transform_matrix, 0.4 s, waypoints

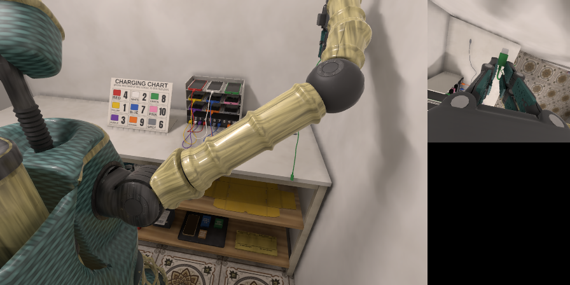R 610 -740 1232, 0 -11 -99, -100 -4 0, 15. Base. Camera -329 -453 1392, 84 11 -54, 15 -99 3
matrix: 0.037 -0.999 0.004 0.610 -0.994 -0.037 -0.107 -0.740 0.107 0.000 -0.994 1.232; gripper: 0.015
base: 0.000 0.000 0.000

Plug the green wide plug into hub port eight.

matrix: 0.035 -0.999 0.007 0.611 -0.993 -0.036 -0.113 -0.749 0.113 -0.003 -0.994 1.273; gripper: 0.005
